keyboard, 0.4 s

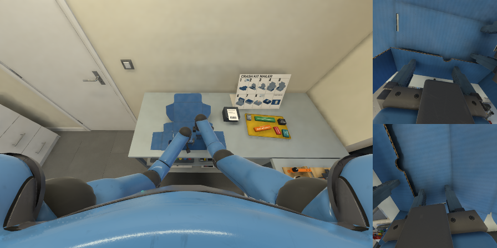R 93 889 454, 0 100 0, -2 0 100, 49. L -6 872 374, 0 99 12, 100 0 2, 94. Base. Head 0 58. Camera 904, 0 85 53, 100 0 0

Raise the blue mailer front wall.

L> a1 r10 s4 i4
